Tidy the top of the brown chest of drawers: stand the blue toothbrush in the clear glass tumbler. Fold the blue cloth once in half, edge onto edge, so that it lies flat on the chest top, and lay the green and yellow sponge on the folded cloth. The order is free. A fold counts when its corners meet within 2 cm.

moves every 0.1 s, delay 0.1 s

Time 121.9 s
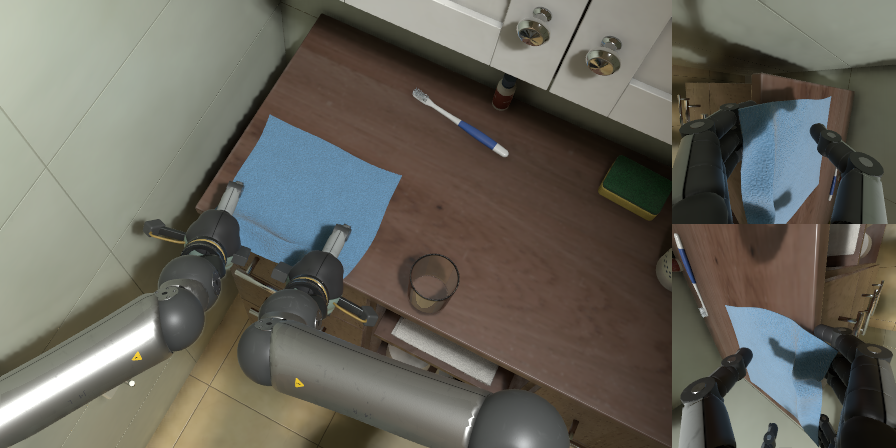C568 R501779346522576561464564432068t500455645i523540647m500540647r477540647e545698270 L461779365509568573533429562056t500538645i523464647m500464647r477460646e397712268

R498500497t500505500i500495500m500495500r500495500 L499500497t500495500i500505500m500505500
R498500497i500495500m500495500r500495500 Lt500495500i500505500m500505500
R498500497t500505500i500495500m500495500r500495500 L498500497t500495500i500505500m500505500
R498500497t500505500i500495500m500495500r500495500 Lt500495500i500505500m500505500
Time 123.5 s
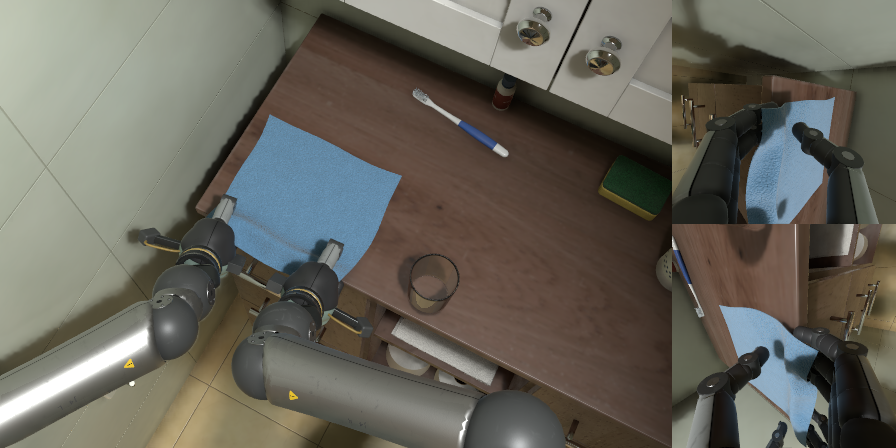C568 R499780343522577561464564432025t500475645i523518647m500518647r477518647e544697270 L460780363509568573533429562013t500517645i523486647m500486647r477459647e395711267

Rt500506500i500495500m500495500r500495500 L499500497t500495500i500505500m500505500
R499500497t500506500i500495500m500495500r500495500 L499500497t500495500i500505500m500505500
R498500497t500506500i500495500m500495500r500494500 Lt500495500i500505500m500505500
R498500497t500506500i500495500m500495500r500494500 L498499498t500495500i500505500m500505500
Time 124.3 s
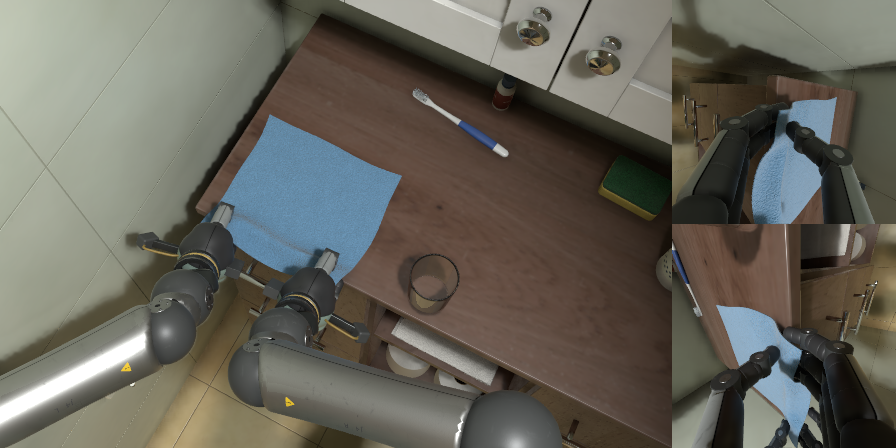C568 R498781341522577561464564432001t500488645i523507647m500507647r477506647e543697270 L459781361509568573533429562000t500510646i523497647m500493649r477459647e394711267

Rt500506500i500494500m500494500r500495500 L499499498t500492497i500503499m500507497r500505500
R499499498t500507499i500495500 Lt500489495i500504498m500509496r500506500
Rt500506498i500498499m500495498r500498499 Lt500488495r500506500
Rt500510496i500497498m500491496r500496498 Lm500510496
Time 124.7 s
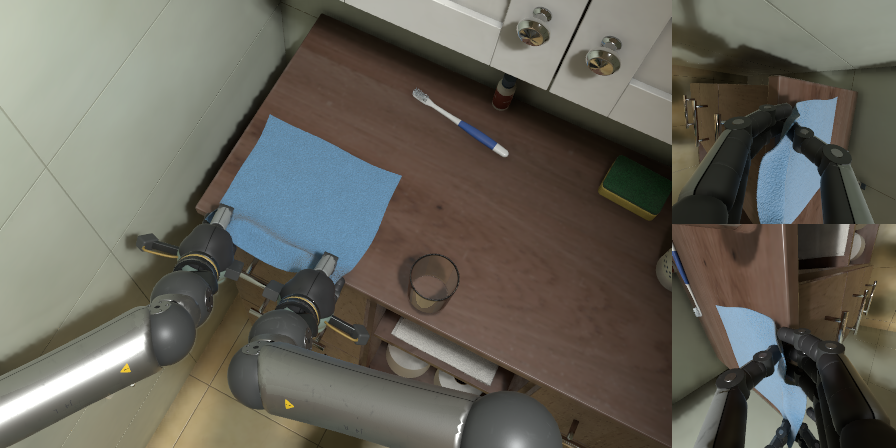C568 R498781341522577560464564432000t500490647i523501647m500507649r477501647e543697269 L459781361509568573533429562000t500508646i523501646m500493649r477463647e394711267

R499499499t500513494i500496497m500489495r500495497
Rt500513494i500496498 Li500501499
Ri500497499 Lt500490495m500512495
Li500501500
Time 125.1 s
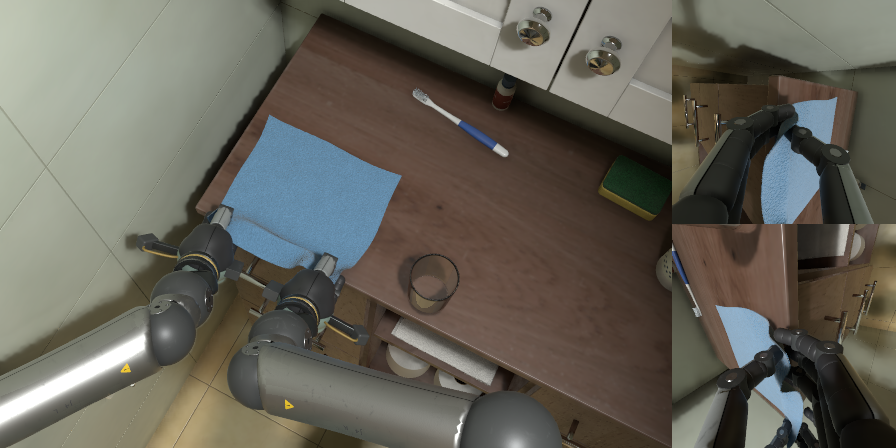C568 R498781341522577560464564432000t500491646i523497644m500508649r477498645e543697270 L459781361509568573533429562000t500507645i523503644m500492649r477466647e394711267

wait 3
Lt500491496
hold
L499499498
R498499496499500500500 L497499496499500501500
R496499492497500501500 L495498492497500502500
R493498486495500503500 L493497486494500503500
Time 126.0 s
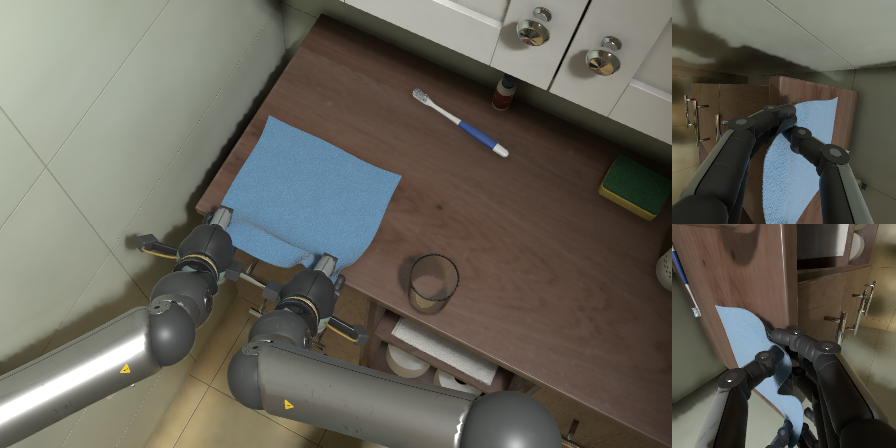C568 R497781340522577559464563431000t500492646i523497644m500508649r477498645e543696269 L458781360509569572534430563000t500506645i523503645m500492649r477466647e394710266

R490497480492500504500 L489497481491499505500
R488497477490500505500 L488497478489499506500e504491492
R488498477490500505500 L488498478489500506500r500501499e504491492
R491499482493500504500 L490498482491500505500
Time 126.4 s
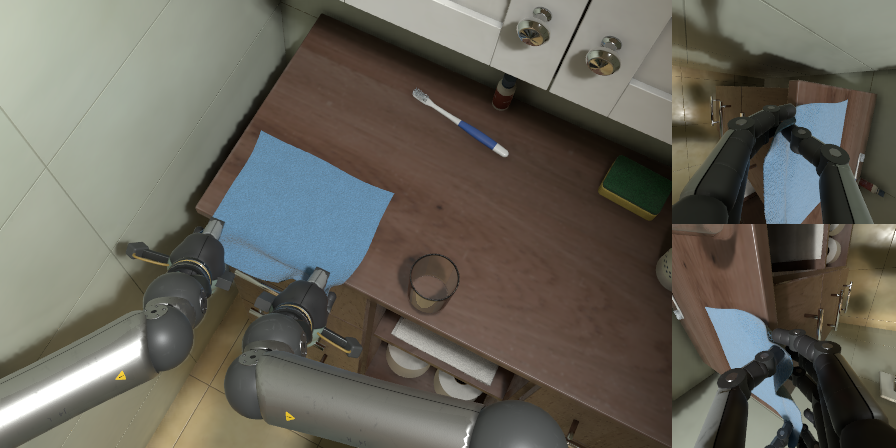C568 R493780332516585550460552424000t500492646i523497644m500508649r477498645e545696266 L454780352503579562538442572000t500506645i523503645m500492649r477466647e394706263

R493499488495500503500 L493499488493500503500
R496499493 L496499494
L498499497
hold
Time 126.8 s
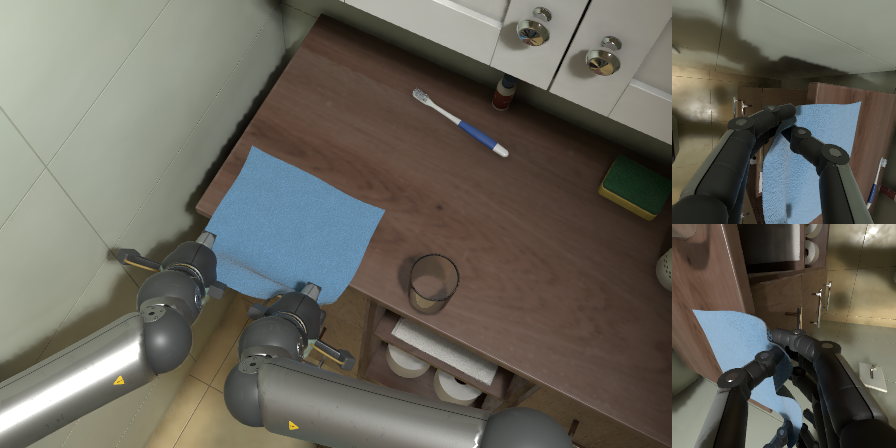C568 R491780327513589544459546421000t500492646i523497644m500508649r477498645e546696266 L452780348500583555540450576000t500506645i523503645m500492649r477467646e394705262

hold
hold
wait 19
R500496500 L500496500
R501492502 L501493502501500499500
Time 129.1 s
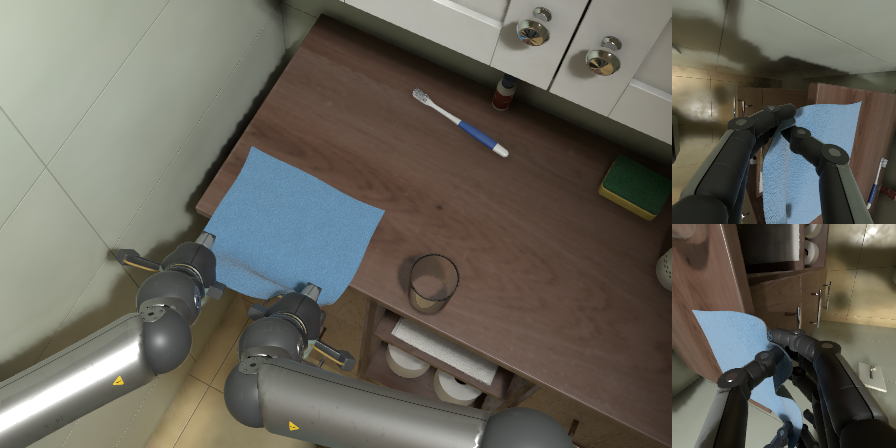C568 R491780327513589544458546421000t500492646i523497644m500508649r477498645e546696265 L452780348500583555540450576000t500505644i523503645m500491649r477467646e394705262

R503488506499500499500 L503489505502501498500
R505486510e499501502 L504486509503501497500
R507485515500501499500e499501503 L507484515504501495500
R509485519500501498500e498500503 L510485519505502495500
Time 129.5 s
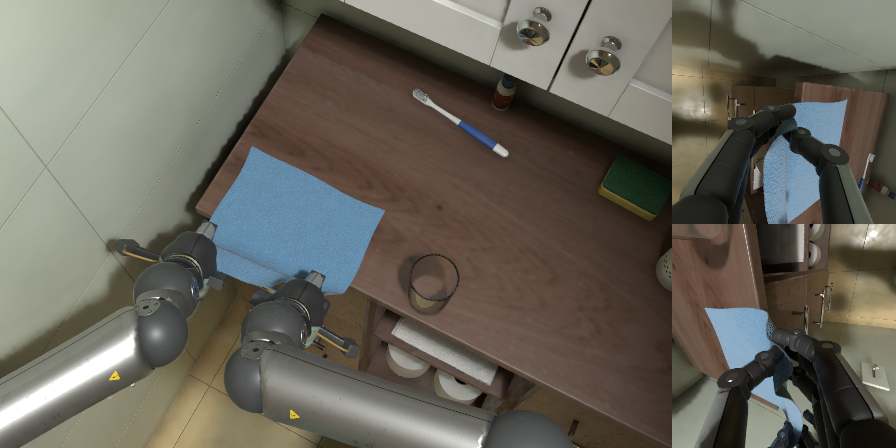C568 R493775332514589543459545421000t500492646i523497644m500508649r477498645e546696265 L454774352504581558539445574000t500505644i523503645m500491650r477467646e394705262

R512487522 L511488522505502494500
R513492525500501498500 L512492524506502493500
R513497527500501498500 L512497525506503493500
R513501526500501498500 L511502524505503494500
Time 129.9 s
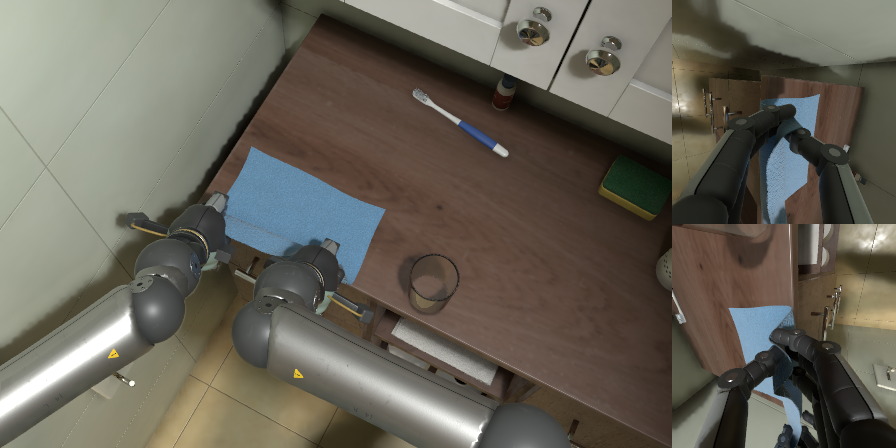C568 R499771343517589542459546421000t500492646i523497644m500508649r477497645e545697268 L460771363514576564536436568000t500505644i523503645m500491650r477467646e395709266

R512504524500501498500 L511505523505503494500
R511507523500501498500 L511507521505503495500
R510510520 L510510519503502496500
R509511517500501499500 L509512517502502496500
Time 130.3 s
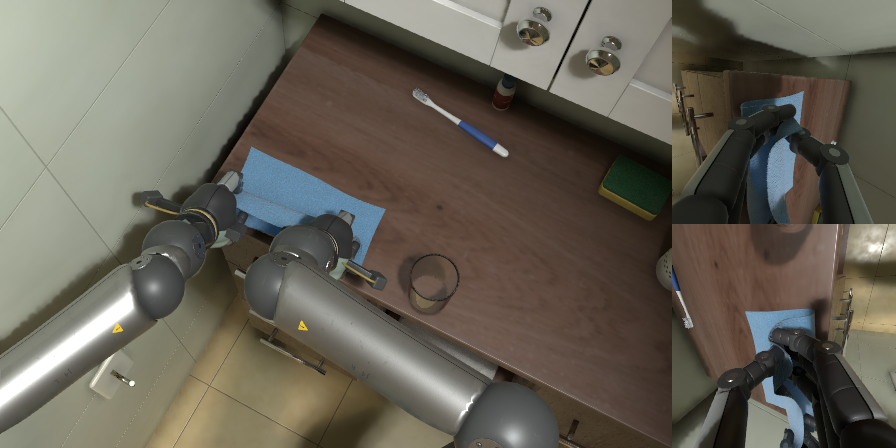C568 R504775354520589542459546421000t500492646i523497644m500508649r477497645e543698273 L465774373521571567533430563000t500505644i523503645m500491650r477467646e397716270

R508511514 L507511514502502497500
R505509511501500499500 L505509511502501497500
R504506507 L504507507502501498500r500498501
R503504505500500499500 L503507504t500492497i500501500
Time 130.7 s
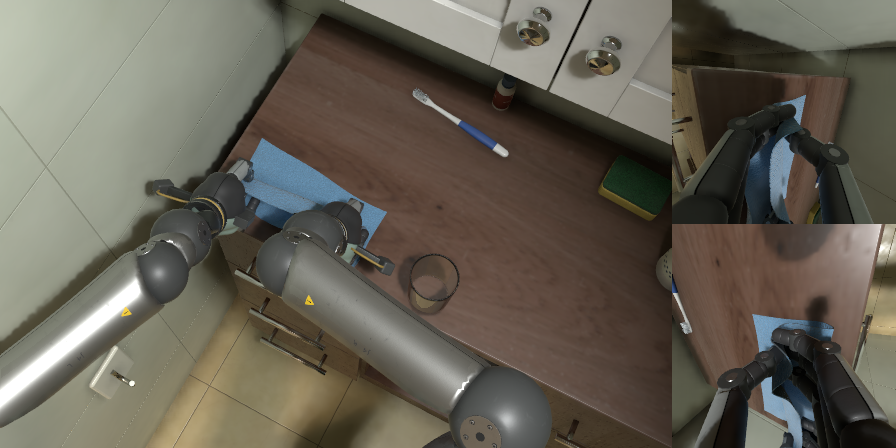C568 R507779359521588542459547422000t500492646i523497644m500508649r477497645e542700277 L467778379526568569532427561000t500505644i523503645m500491650r477473644e398721274

L501506502m500514495
Lt500491497
Lr500493502
Lt500491496
Lt500491496r500494502
L500504499
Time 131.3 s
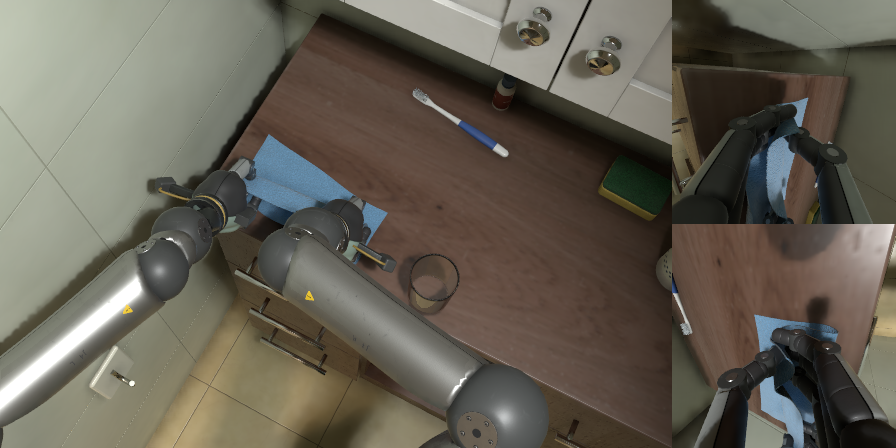C568 R508779360522588542459547422000t500492646i523497644m500508649r477497645e542701277 L468778379526568568532427561000t500504645i523504645m500490650r477476644e399722274

R499498499 L500502499
R498496498 L499498498
R497492494 L497492494
R495488490 L495487490499500501500
R492484484501500501500 L492484485498499502500t500491496
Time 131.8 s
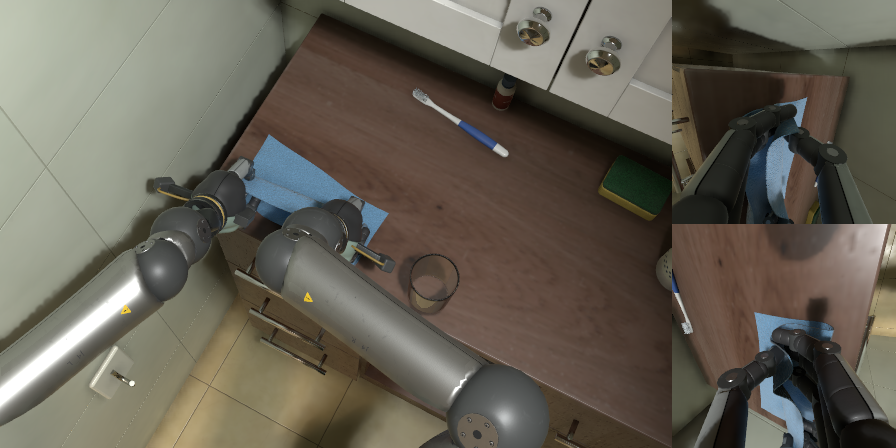C568 R507777358521588541459547421000t500492646i523497644m500508649r477497645e542699275 L467776378526569568532428561000t500504645i523504645m500490650r477470646e397719273

R490484479 L490484481497499503500
R488486475500499502500 L488487477495499505500
R486488473500499502500 L487490474494498506500
R486492471500499502500 L486493472494497506500
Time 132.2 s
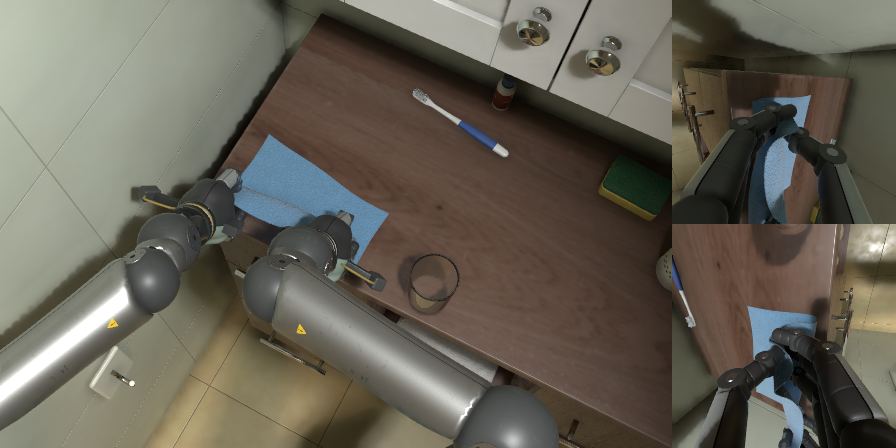C568 R501771348519589542459546421000t500492646i523497644m500508649r477497645e543697269 L462771369520575564535434566000t500504645i523504645m500490650r477469646e395712268

R485496470501499502500 L485497471494497507500e503484488
R486501471 L486502472494497508500
R487506473500499502500e505502498 L487505473495497508500
R487510476 L487510476495497507500
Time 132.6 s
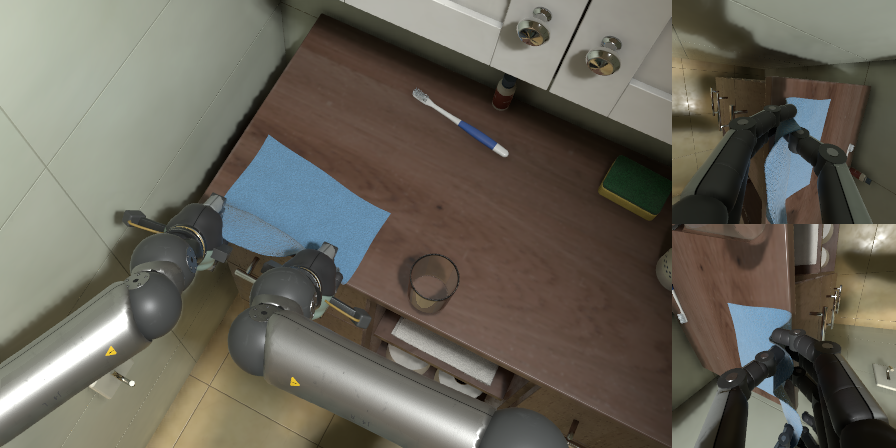C568 R495771336516589544459546421000t500492646i523497644m500508649r477497645e546696265 L456771356508581558539444573000t500504645i523504645m500490650r477469646e395706263

R489513478500499502500 L488513479496497506500
R490514481 L490514482498498505500
R492513486500499501500 L493513485499499503500
R495511490 L495511490499499502500
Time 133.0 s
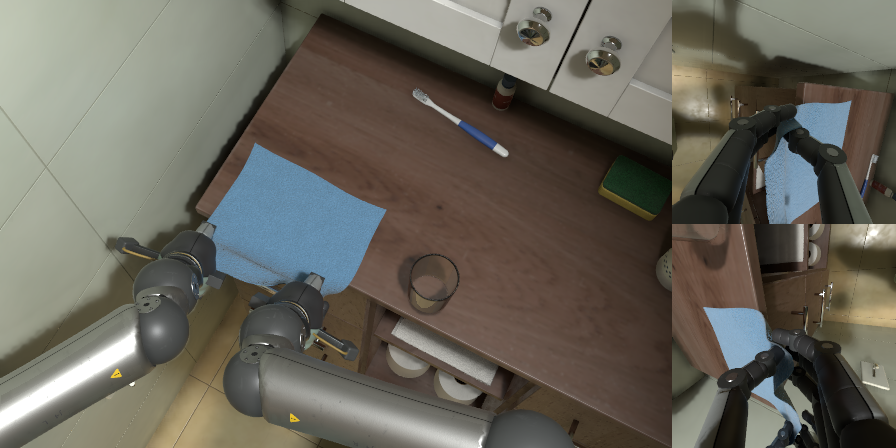C568 R491778328514589544459545421000t500492646i523497644m500508649r477497645e546696265 L452777349501583555540449576000t500504645i523504645m500490650r477469646e394705262

R497507494 L497508494
R499503497
hold
L499499498
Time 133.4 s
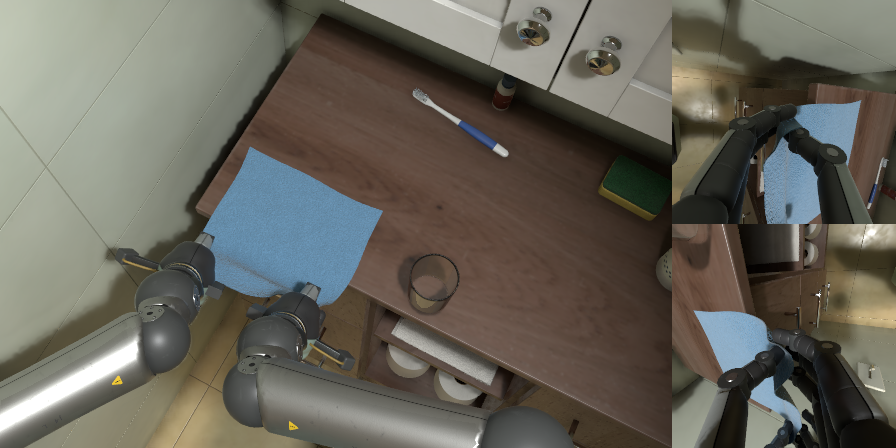C568 R491780327513589544459545421000t500492646i523497644m500508649r477497645e546697266 L451780347500584555540450577000t500504645i523504645m500490650r477469646e394705262

hold
L499499499
hold
R500497500 L500496500
R501494502 L501493502501500499500
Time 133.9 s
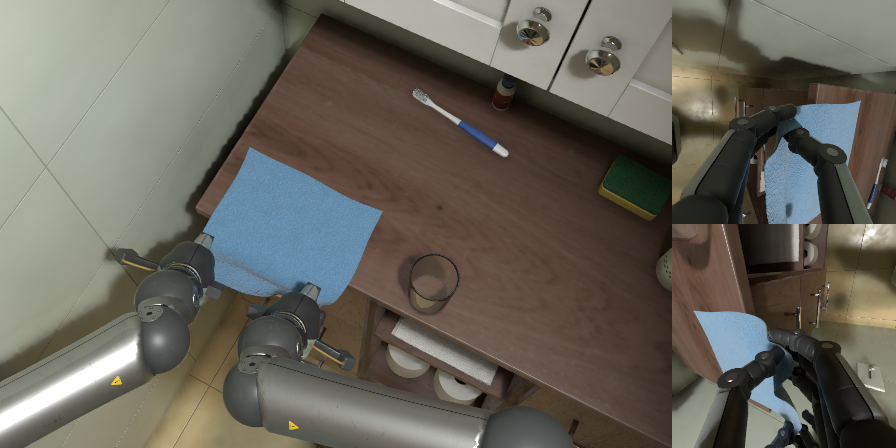C568 R491780327513589544459545421000t500492646i523497644m500508649r477497645e546697266 L451779348500584555540450577000t500504645i523504645m500490650r477469646e394705262

R503490505 L503489505501500498500
R504487509500501499500 L504486509502501497500
R507485514 L506483513502502497500
R509485519500501498500 L508483517502502496500
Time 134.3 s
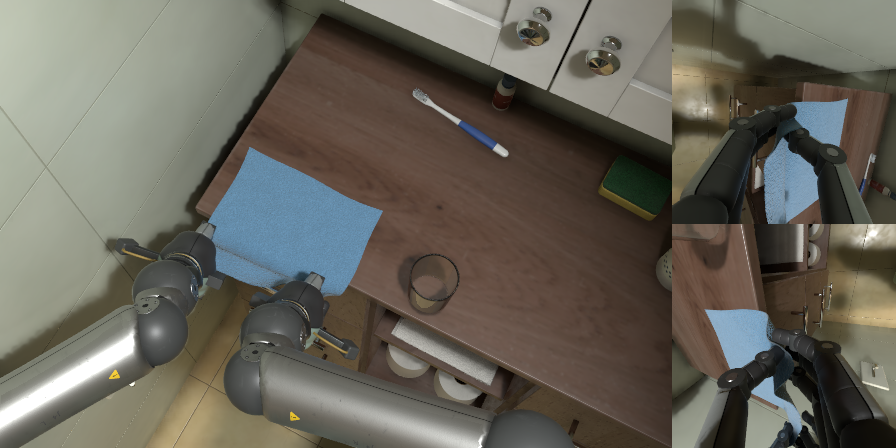C568 R493775331514589543459545421000t500492646i523497644m500508649r477497645e546696265 L453774352504582556540447575000t500504645i523504645m500490650r477469646e395705262

R511488522500501498500 L510487520503502495500
R512492525500501498500 L510490522503503494500
R513496526500501498500 L510494522503503493500
R513500526500501498500 L510497521503503493500
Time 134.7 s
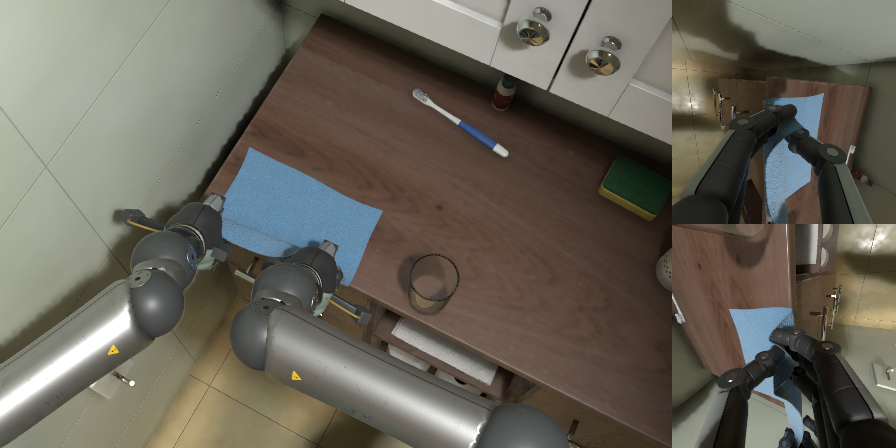C568 R498771342517589542459546421000t500492646i523497644m500508649r477497645e544696268 L458770362513580559537441572000t500504645i523504645m500490650r477469646e396708265

R512504524500501498500 L510501520503503494500
R511508523500501498500 L509504518502503495500
R510510520 L508506515502503496500
R509511517500501499500 L507507514502502496500
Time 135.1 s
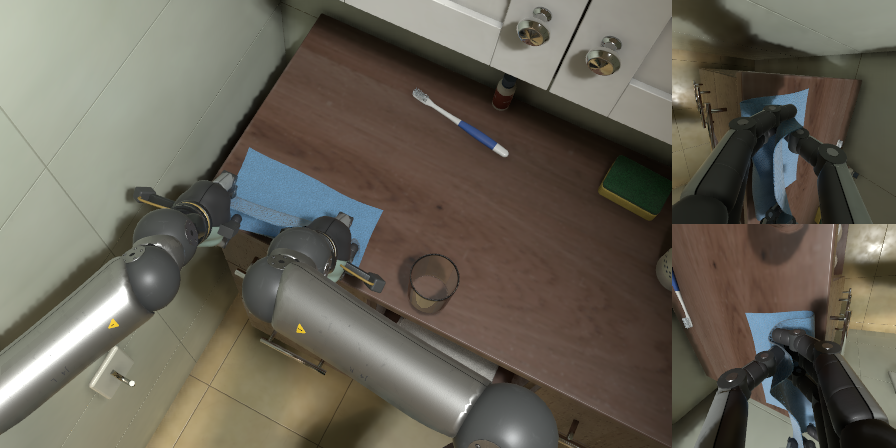C568 R504775353520589542459546421000t500492646i523497644m500508649r477497645e542698273 L463771370521577560536436568000t500504645i523504645m500490650r477469646e397714269

R507511514 L506508511501502497500t500491496
R505509511501500499500 L504506508501502498500
R504506507501500499500 L502504505500501498500
R502503504500500499500e499505508 L501502503
